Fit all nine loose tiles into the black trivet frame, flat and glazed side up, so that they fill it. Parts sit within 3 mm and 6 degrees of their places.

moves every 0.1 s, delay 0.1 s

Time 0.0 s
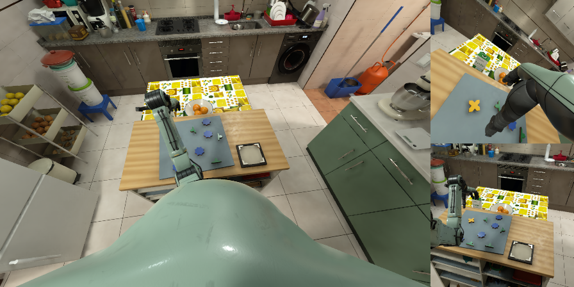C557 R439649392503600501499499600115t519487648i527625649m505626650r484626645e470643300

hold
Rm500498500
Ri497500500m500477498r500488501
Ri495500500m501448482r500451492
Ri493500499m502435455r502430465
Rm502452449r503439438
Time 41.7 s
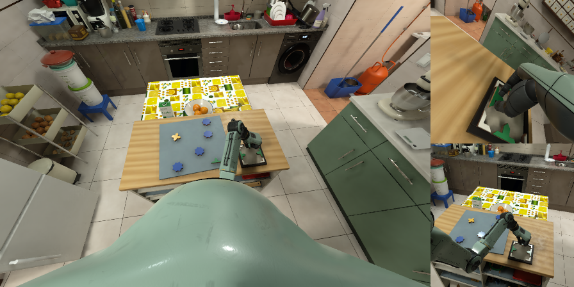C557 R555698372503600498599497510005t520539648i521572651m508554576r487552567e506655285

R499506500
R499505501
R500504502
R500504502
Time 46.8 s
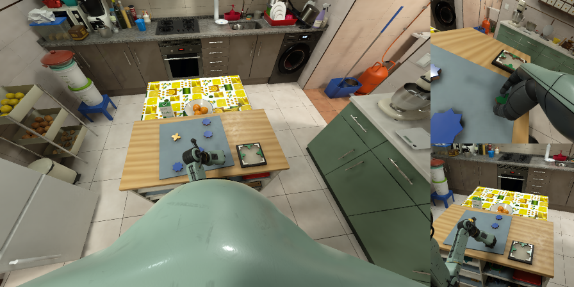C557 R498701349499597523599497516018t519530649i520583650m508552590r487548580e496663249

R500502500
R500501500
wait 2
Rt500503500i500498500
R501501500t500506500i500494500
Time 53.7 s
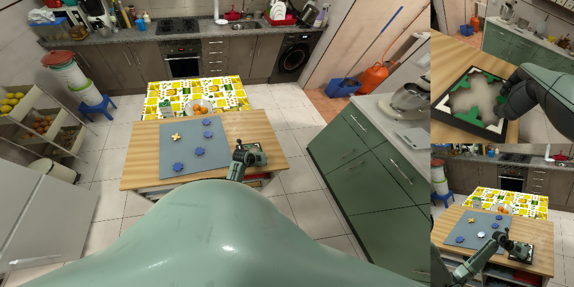C557 R558701348501597524600497508018t520530649i520580650m508552589r487548580e499663250

R478472509499497500500t500499500i500502500
R465479513498496500500t500496500i499506500
R456488516497495500500t500492500i499509500
R452495517497494500500t500492500i499508500
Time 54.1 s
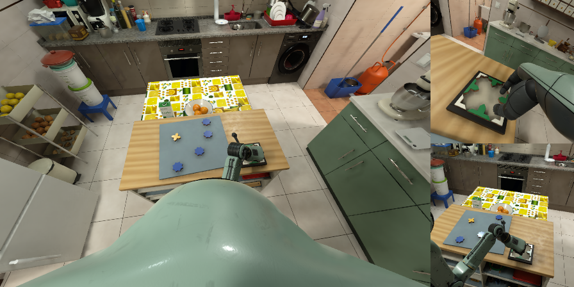C557 R548691351500598522599497512019t520529649i520582650m508553590r487548580e499663253

R450499518497494500500
R451500518497494500500
R452499518497493500500
R452499518497493500500
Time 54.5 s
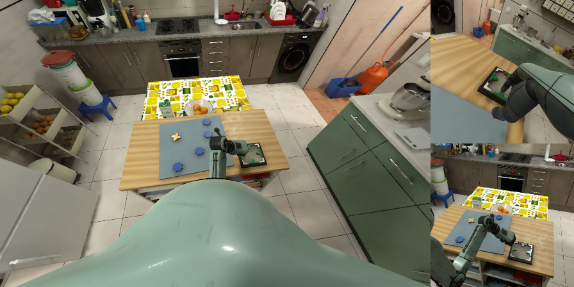C557 R527689359500598518598496520030t520522649i520590650m508553590r487548580e497662259

R452499519497494500500
R452500519497494500500
R452500519497494500500
R452500517497494500500
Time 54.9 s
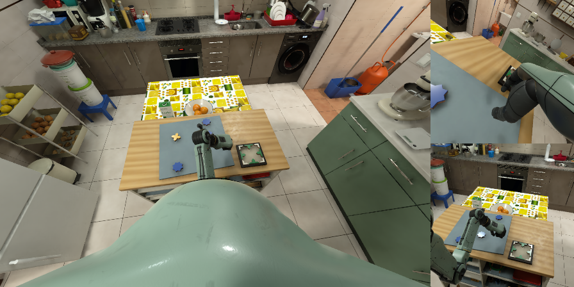C557 R506689367500599513596496529030t520522649i520590650m508553590r487548580e493661268

R452500517497494500500
R453499517498493500500
R453498518498493500500
R452499518497494500500
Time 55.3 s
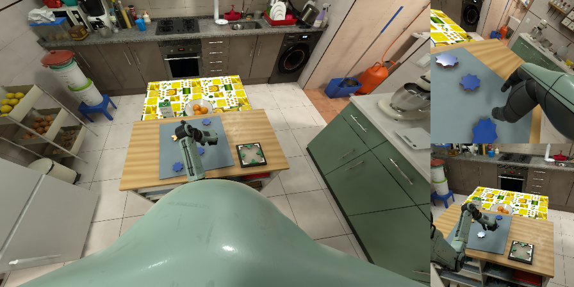C557 R485689374500600509592496538030t520522649i520590650m508553590r487548580e486657278

R452500518497494500500
R451500518498494500500
R451500517498494499500
R451501517498494499500
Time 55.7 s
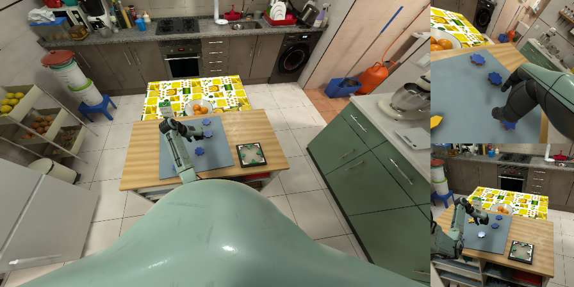C557 R464688382501600505588497547030t520522649i520590650m508553590r487548580e476651289

R451502518498494500500
R452505517498494500500
R456507516498495499500
R465508513499496499500
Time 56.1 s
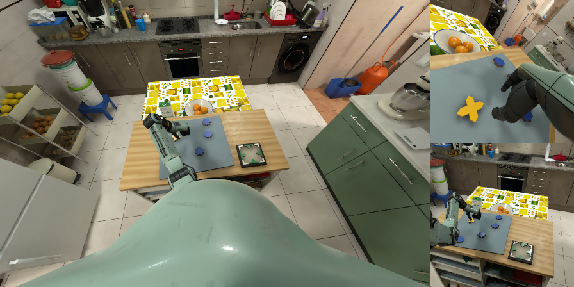C557 R442690390503600501584497554030t520522649i520590650m508553590r487548580e463641299

R475509509500497500500
R487511505500498501500
R495510502
R499506501
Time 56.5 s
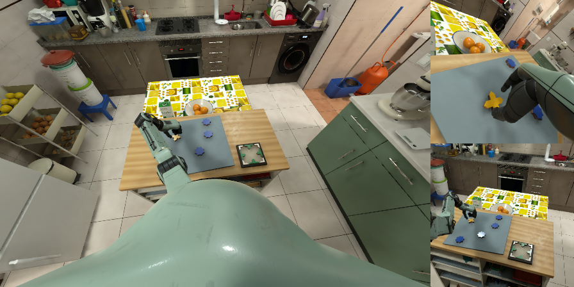C557 R431694395505600499581497558030t520522649i520590650m508553590r487548580e455632306

hold
hold
hold
R501504499
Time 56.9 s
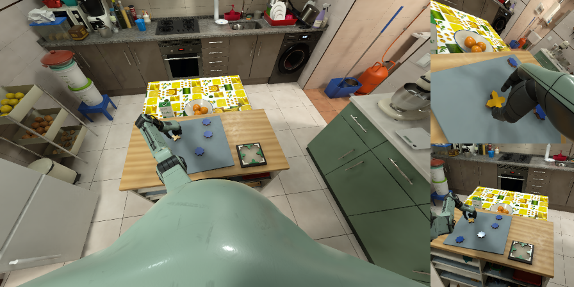C557 R430696395504600500581497558030t520522649i520590650m508553590r487548580e455632306

R501509498
R500510499
R500508500
R500506501
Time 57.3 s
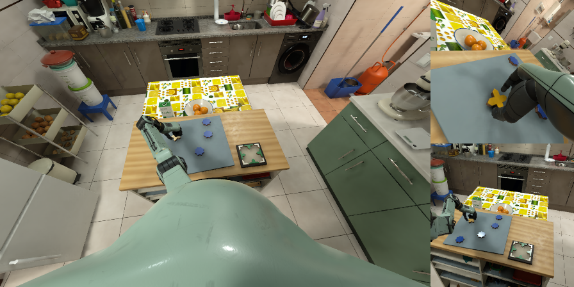C557 R430699395504600500581497559030t520522649i520590650m508553590r487548580e455632306

R500504501
R500502500
hold
hold
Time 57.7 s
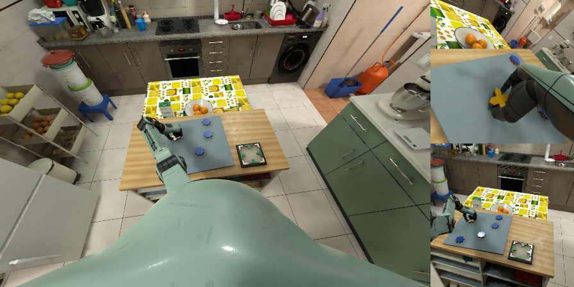C557 R430701395504600500581497559030t520522649i520590650m508553590r487548580e455631306

hold
R500501500t500506500i500495500
Rt500509500i500492500
Rt500512500i501489500
Rt500512500i501489500
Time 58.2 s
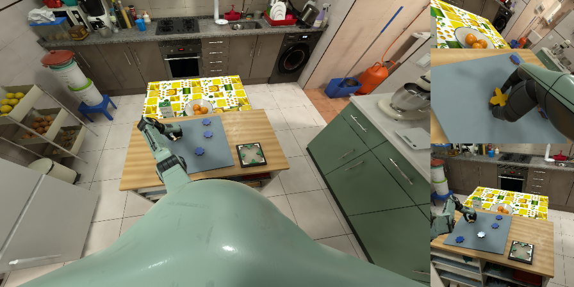C557 R430701395504600500581497559024t520526649i520587650m508552590r487548580e455631306

Rt500506500i501493500
Rt500503499i500494499m500500499
Rt501507497i501490497m500500496r500500497
Rt501512496i502486496r500500496
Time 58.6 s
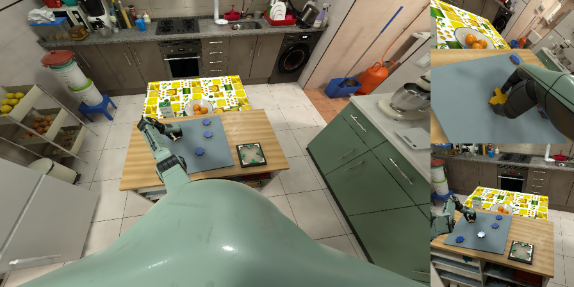C557 R430701395504600500581497558017t519531649i520581651m508552589r487548580e454631306

R500498500t501509498i501492498m500500496
R500493500t501506499i501496499m500500496r500500497
R502486500m500500496r500500497
R505480499m500500496r500500497
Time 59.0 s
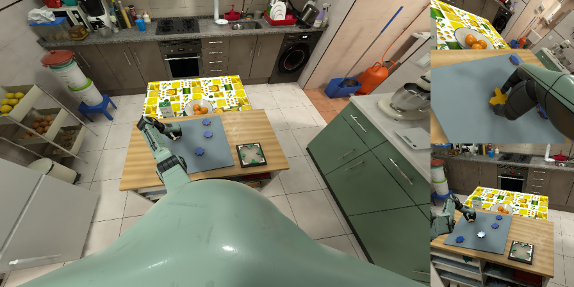C557 R430699395504600500581497558017t520531649i520580650m508553584r487549575e455632306

R515479496500499500500m500500496r500501497
R526481494500498500500r500501497
R536485492500498500500t500507498i500493498m500501497r500501497
R545489490499497500500t501509498i501492498r500501497
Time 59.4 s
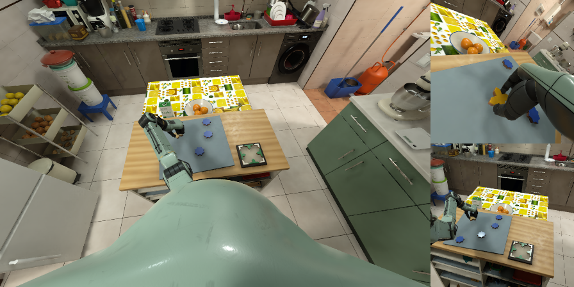C557 R439690393503600500580497560017t520531649i521581650m508553579r487550571e460638302

R550494487499497499500t501510498i501490498m500501498
R551498485500497499500t501511498i501489498m500500498r500501498
R551501485500497499500t501512497i501488497r500501499
R551502487500497499500i502488497m500500499
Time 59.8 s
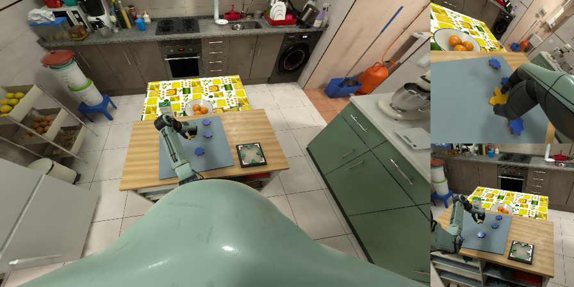C557 R461688387503600500577497564016t520531648i520580650m508554576r487551568e473649292

R551502488500497500500
R550501487500497500500
R550500486500497499500
R551500487500496499500
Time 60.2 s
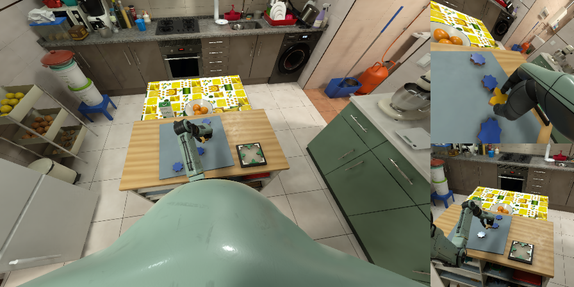C557 R483688381503600500573497568016t520531648i520580650m508554576r487551568e485656281

R551500487500497499500
R549500486500497500500
R549501487500497500500
R551501488500497499500
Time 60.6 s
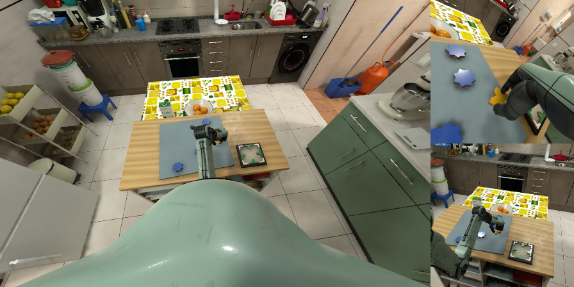C557 R506688375503600500569498572016t520531648i520580650m508554576r487551568e493660272

R551500487500497499500
R551499486500497499500
R551499486500497499500
R552500486500497500500
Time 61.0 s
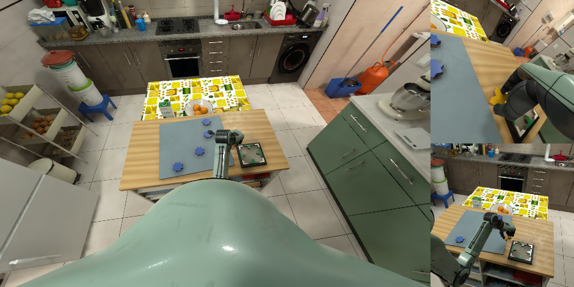C557 R529688369503600500565497576016t520531648i520580650m508554576r487551568e499661266

R551503486500497500500
R547505487500497499500
R540508488500498499500
R531512491500499499500
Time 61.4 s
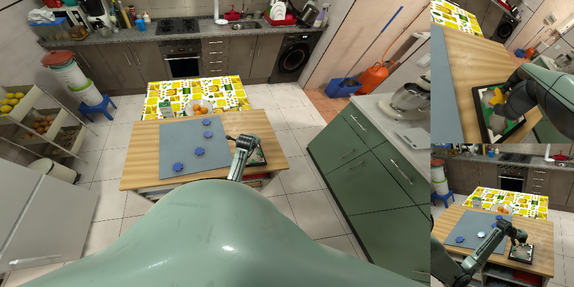C557 R551690363503600500562498579016t520532648i520580650m508554576r487551568e503661263

R520513494500499499500
R509512497
R502508499
R500503500t501510498i501490497r500501499
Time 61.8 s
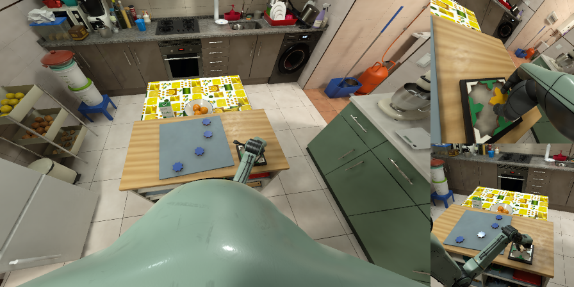C557 R559695361503600500560498580016t520532648i520580650m508554576r487551568e505661262

Rt501506499i500494498
Rt501504499i500496499m500500501r500500501
Rm500500502
R499501500r500499502
